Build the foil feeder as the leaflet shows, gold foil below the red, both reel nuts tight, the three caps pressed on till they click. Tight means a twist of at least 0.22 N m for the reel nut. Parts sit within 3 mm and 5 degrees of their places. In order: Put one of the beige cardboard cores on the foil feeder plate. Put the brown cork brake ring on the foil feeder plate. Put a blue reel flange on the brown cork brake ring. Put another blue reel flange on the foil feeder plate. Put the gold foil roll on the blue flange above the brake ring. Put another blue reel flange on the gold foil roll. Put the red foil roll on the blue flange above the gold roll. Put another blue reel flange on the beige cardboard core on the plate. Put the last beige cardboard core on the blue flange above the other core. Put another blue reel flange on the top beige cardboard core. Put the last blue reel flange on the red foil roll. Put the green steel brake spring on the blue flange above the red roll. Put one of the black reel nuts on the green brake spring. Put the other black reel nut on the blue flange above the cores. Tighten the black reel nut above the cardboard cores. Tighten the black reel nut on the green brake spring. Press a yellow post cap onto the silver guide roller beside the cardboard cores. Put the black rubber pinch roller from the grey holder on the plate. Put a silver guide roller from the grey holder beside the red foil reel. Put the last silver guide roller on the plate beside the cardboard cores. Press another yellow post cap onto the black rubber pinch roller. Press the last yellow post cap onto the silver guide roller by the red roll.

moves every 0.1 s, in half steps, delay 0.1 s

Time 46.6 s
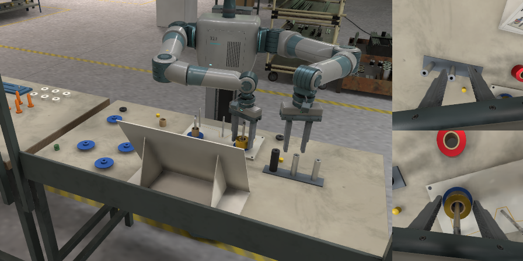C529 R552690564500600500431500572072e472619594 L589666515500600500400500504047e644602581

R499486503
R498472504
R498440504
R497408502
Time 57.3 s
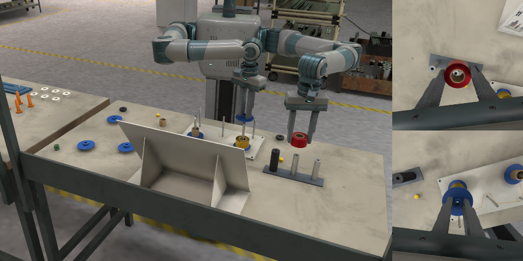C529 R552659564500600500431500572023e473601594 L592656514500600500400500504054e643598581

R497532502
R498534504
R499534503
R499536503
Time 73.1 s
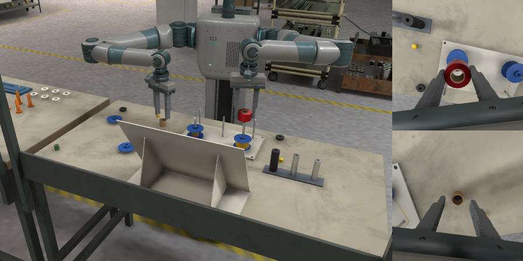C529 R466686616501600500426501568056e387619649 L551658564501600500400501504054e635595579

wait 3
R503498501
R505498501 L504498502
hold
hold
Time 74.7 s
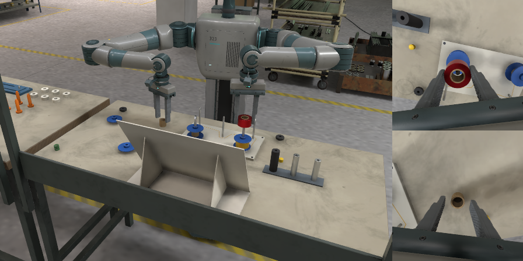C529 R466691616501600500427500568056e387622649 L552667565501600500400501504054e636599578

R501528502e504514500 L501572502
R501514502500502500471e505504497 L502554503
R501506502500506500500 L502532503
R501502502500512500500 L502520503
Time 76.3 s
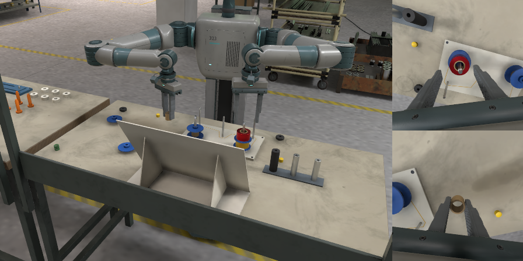C529 R475682608500600500430500572031e394619639 L554661564500600500400500499071e637598579

R590426429 L606470494500502500500
R591428430 L621500494500504500500
R588428430 L629520492500504500500
R585432432 L630528493500504500500
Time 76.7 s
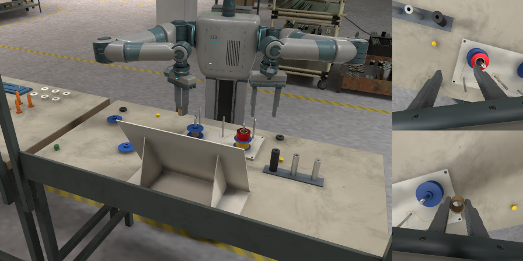C529 R490669596500600501430500572031e408611622 L572656563500600500400500501071e651596586

R572454442 L631532492500504500500
R557476456 L630532493
R534498472 L621530494501504497500e576522566
R517508485e520502487 L607528495e563514560
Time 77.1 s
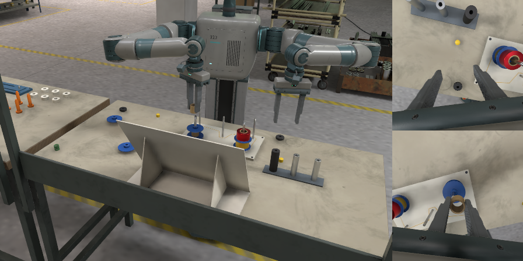C529 R502662586500600501430499572031e421605612 L595662561499600500400499503071e669602597

R504510495 L580518496e543512544
L551510499499502498500
L526504500
hold
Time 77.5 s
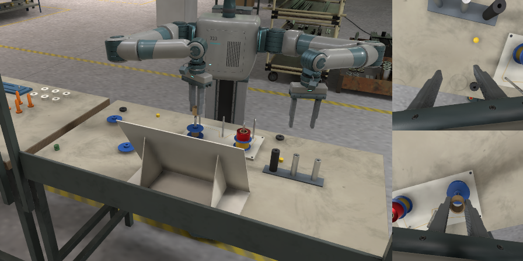C529 R504664584500600500430500572031e423606610 L608666560500600500400500505071e678604607

L501498502500500500500
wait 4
R498498504 L497498502
R496498505
L495498503
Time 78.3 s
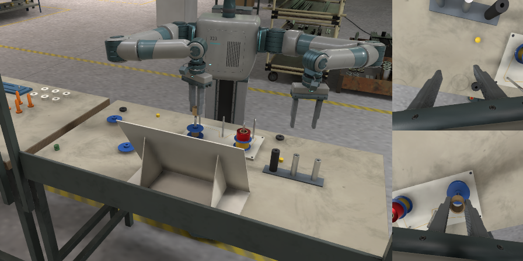C529 R504664584500600500430500572031e423606610 L609666560500600500400500505071e679604607

hold
hold
hold
R498502501
R498510501498500501500
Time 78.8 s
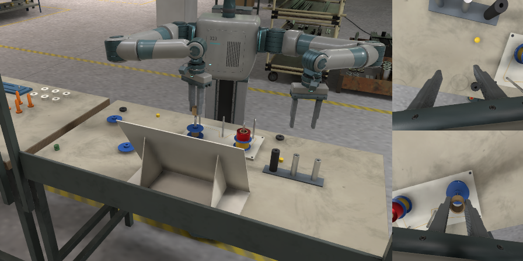C529 R503664584500600500430500572031e423606611 L608666560500600500400500505071e679604607

R497530502
R497550502
R497564502
R498566504
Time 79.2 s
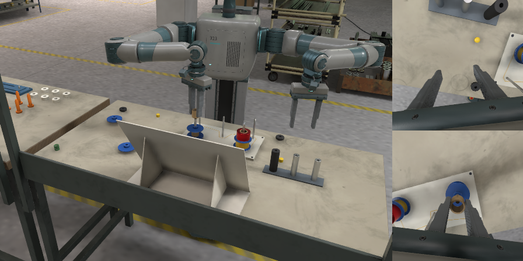C529 R503668584500600500430500572031e423608611 L608666560500600500400500505071e679604607

R498556504
R499542503
R499526503
R498514501
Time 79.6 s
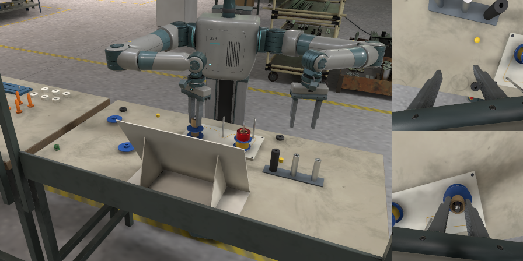C529 R503678584500600500430500572031e423615611 L608666560500600500400500505071e679604607

R498506501
R498502501500502500517
R499502503500508500500 L498498501
R499498503500512500500
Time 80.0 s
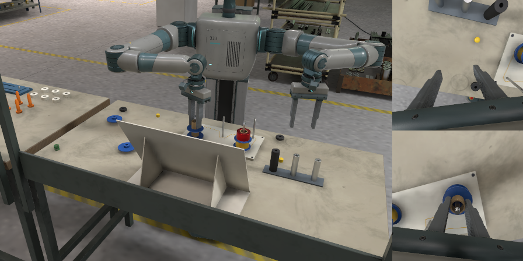C529 R503680584500600500430500572046e423616611 L608666560500600500400500505071e679604607

R499486503500510500500
R498472504
R498444504
R495418503
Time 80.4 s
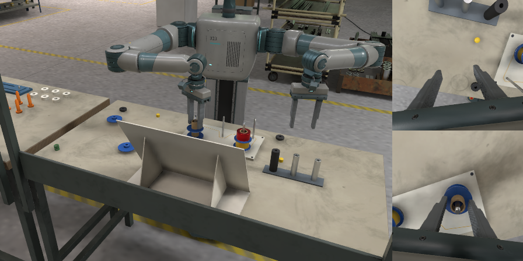C529 R503679584500600500435500576048e423615611 L608666560500600500400500505071e679604607

R484406508
R467414515
R438446529500498500500e450464537
R412480540
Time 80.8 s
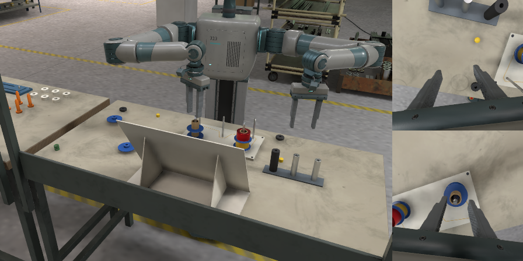C529 R501665585500600500435500576048e421607612 L608666560500600500400500505071e679604607

R388508547500496500500
R380522553500496500500
R376528555500496500500
R376530555501496502500
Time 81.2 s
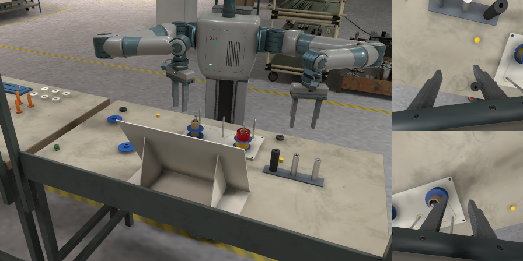C529 R484664592500600499433501574048e406607624 L608666560500600500400500505071e679604607

R376530555501496502500
R376530555501496502500
R376530555500496500500e422516630
R376530555500496500500e432512633
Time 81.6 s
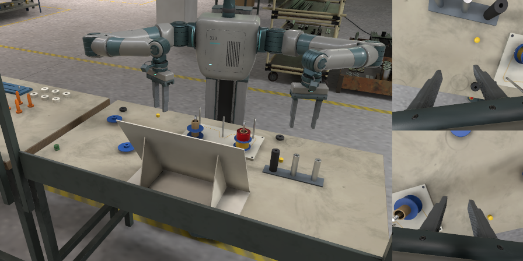C529 R463669601500600499431500573048e390611644 L608666560500600500400500505071e679604607

R376530555501496502500e440508633
R376530555501496502500
R376530555501496502500
R376528555501496502500
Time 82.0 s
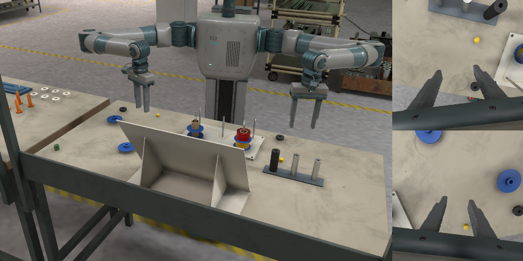C529 R442675610500600499430501571048e379613668 L608666560500600500400500505071e679604607

R376530555501496502500
R380530553500496500500
R392534550500496500500 L501498502
R408536542
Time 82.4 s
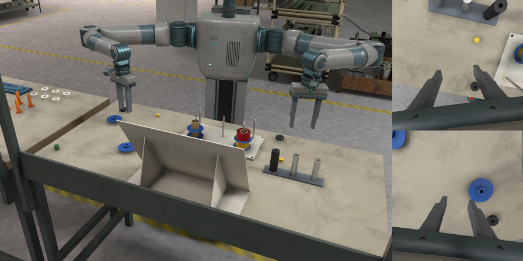C529 R421680619500600500428500569048e374614691 L608666560500600500400500505071e679604607

R438532529499498503500
R466524516
R485512507
hold
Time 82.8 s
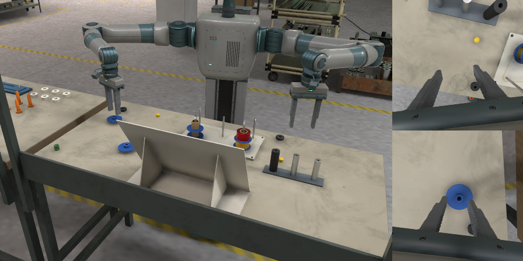C529 R408686625500600500427500568048e374614703 L608665560500600500400500505071e679604607

R501500502
hold
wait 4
R503498501
hold
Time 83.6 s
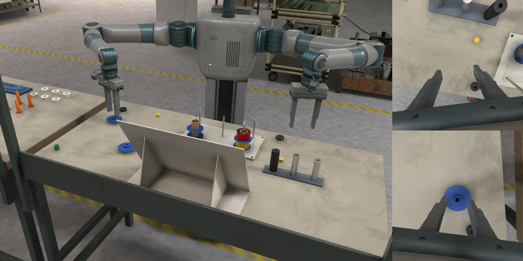C529 R408687625500600500427500568048e374614703 L608666560500600500400500505071e679604607

R503498501
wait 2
R501506502
R501514502
R501528502502500499500
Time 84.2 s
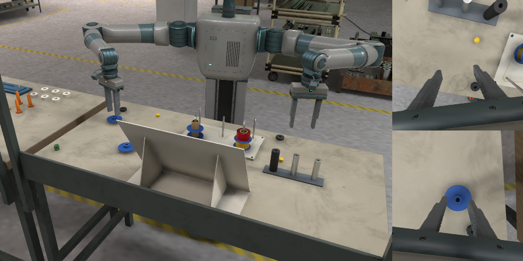C529 R408687625500600500427500568048e374614703 L608666560500600500400500505071e679604607

R501536502
R501532502
R501522502499500498468
R502508503500506500500
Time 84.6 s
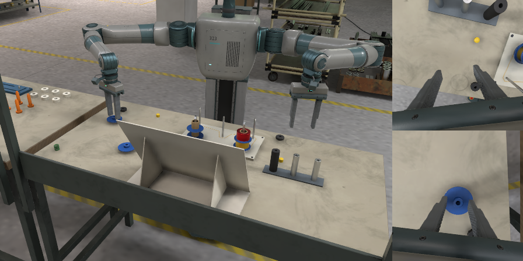C529 R408692625500600501427500568048e374615702 L608666560500600500400500505071e679604607

R501502502500512500500
hold
hold
hold
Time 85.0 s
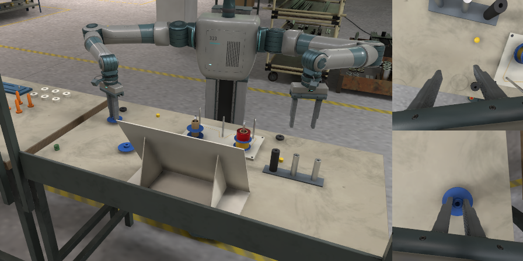C529 R408694625500600501430500571023e374616702 L608666560500600500400500505071e679604607

R501500502498502501490
R501492502
R507482500
R524462493
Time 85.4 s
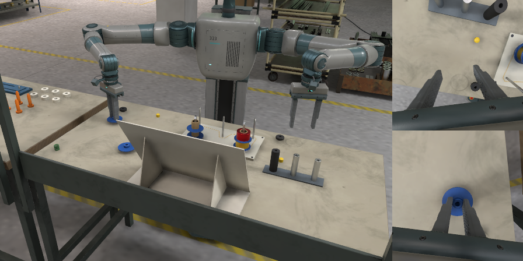C529 R408693625500600500431500572023e374616702 L608666560500600500400500505071e679604607

R546448483
R576444470e501492429
R600448460
R614454453
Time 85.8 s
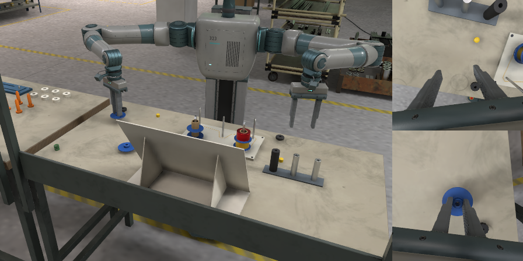C529 R415686622500600500431500572023e374615697 L608665560500600500400500505071e679604607

R622458451
R622458451
R623458453
R623458453e547488363 Le500500500
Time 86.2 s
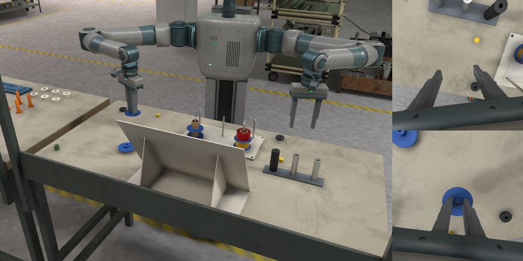C529 R434679613499600500431499572023e377615675 L608666560500600500400500505071e679604607

R625458452e557484360
R624458450e564480363
R624458450e572480369
R622458451e578480375
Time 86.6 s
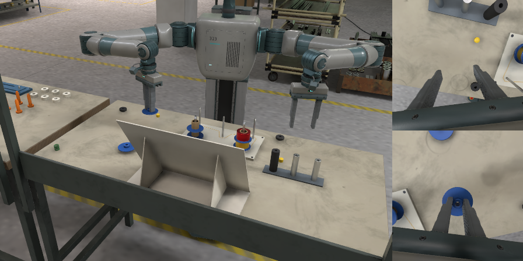C529 R456672605499600500431499572023e386612651 L608666560500600500400500505071e679604607

R623458453e587476381 Le499500498
R623458453e593476387
R623460453e598474396 Le499506498
R622458451499500498500e603470404
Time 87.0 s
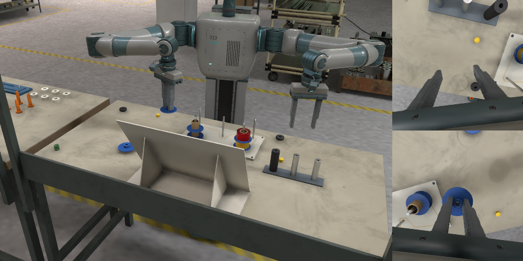C529 R477665596499600500431499572023e400608630 L608666560500600500400500505071e679603607

R617466454
R602478459
R582496469
R551510480
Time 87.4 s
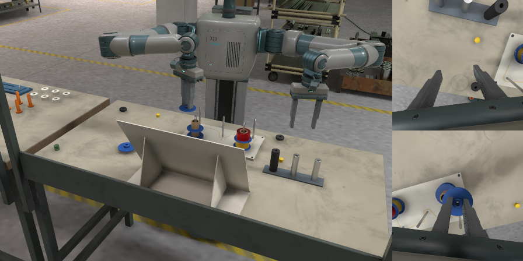C529 R497659587499600501431499572023e418603614 L608666560500600500400500505071e679604607

R525516492
R508512498
hold
hold
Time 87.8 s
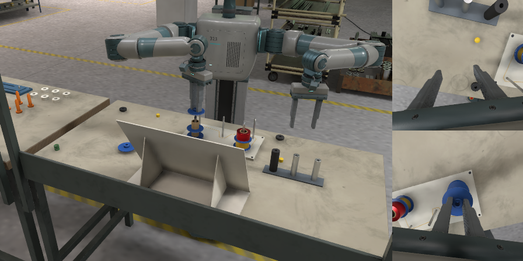C529 R504662584500600500431500572023e424604610 L608666560500600500400500505071e679604607

hold
hold
hold
R495500503
R493500504
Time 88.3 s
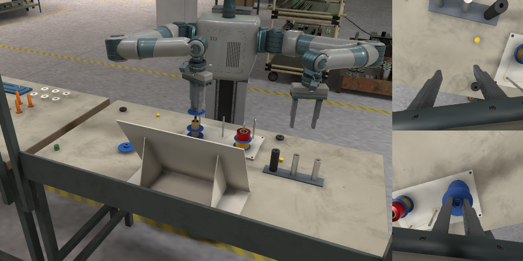C529 R504662584500600500431500572023e424605610 L608666560500600500400500505071e679604607

hold
hold
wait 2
R498502501
R497508502
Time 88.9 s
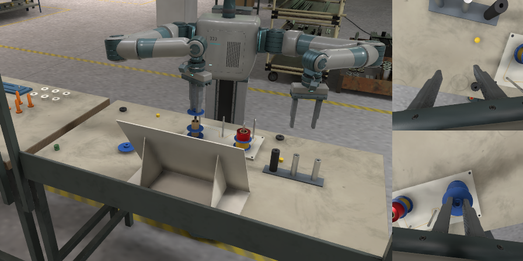C529 R503662584500600500431500572023e423605611 L608666560500600500400500505071e679604607

R497516502
R497524502
R498530504
R499532503
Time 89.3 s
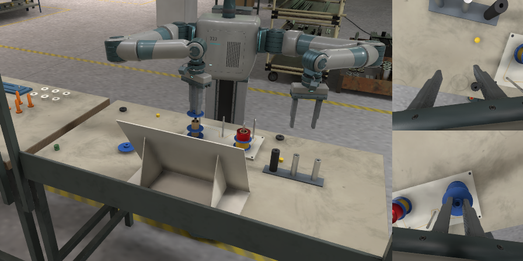C529 R503665584500600500431500572023e423606611 L608666560500600500400500505071e679604607

R499532503
R498528501
R498524504
R498518504
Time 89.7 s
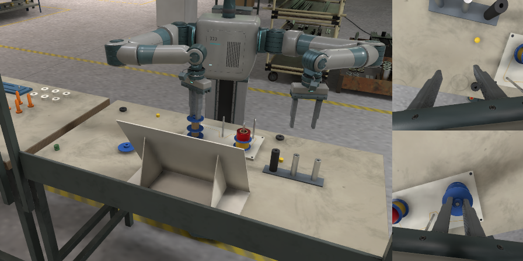C529 R503670584500600500431500572023e423610611 L608666560500600500400500505071e679604607

R498512504
hold
R498502501500500500517
R498502501500506500500
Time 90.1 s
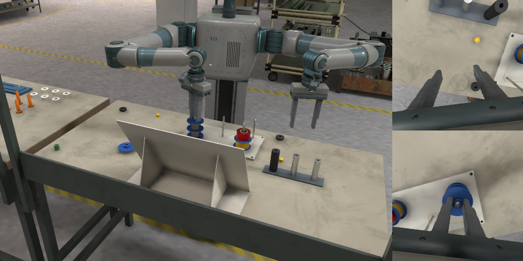C529 R503673584500600500431500572023e423612611 L608666560500600500400500505071e679604607

R498498501500512500500
R499488503
R497478502
R488466500
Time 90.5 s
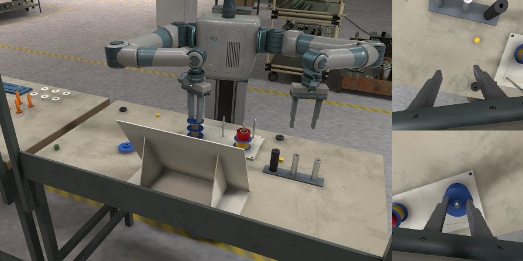C529 R503673584500600500434500575040e423611611 L608666560500600500400500505071e679604607

R474458495
R445468487500498500500
R418488477500496500500
R397510469500494500500e433510548
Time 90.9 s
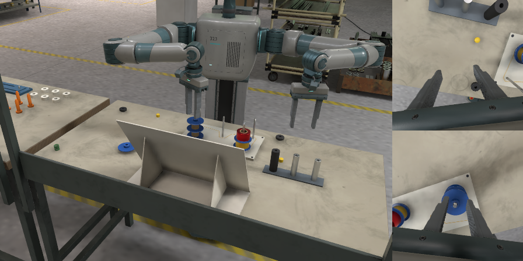C529 R499667583500600500434500576040e420608613 L608666560500600500400500505071e679604607

R386524467500494500500e432514553 Le498504497
R381530467500494500500
R380534465500494500508
R380530465
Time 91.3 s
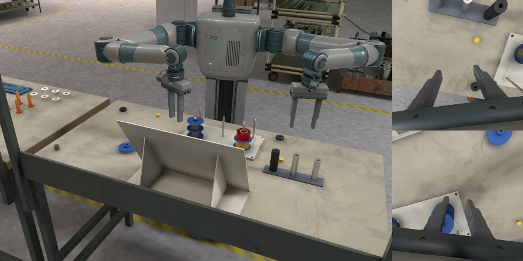C529 R481670577500600501432500573040e409610622 L608666560500600500400500505071e679604607

R380530465498494501500
R380530465498494501500
R379532464498494501500
R380532465498494501500
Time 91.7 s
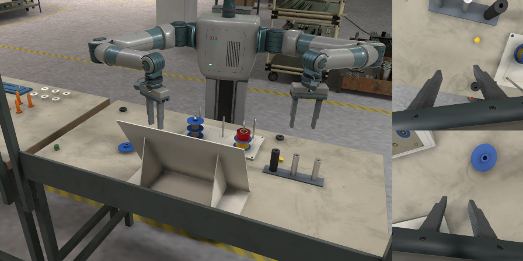C529 R461675571501600501429500571048e400614631 L608666560500600500400500505071e679604607

R383534466498494501500
R398536471
R415538477498496501500
R444532485
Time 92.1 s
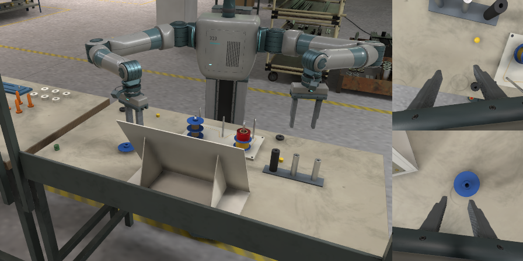C529 R441682565501600501427500568048e395617637 L608666560500600500400500505071e679604607

R467524492
hold
hold
hold
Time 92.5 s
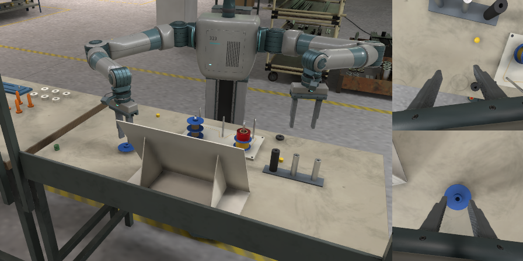C529 R433687563501600500426500567048e394619639 L608666560500600500400500505071e679604607

hold
hold
R501498502
R503498501
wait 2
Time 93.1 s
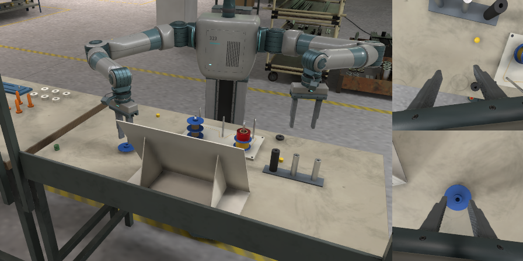C529 R433687563500600500426500568048e394619639 L608666560500600500400500505071e679604607

hold
R499504503
R499514503
R499528503
R499538503e506510491
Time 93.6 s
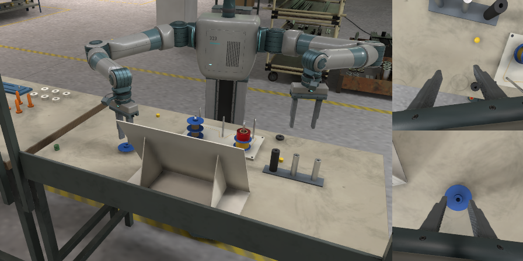C529 R434687563500600500426500568048e394619639 L608666560500600500400500505071e679604607

R499534503e506508491
R501522502500500500468e504506495
R499510503500506500500e504506495
R501502502500512500500e504504495
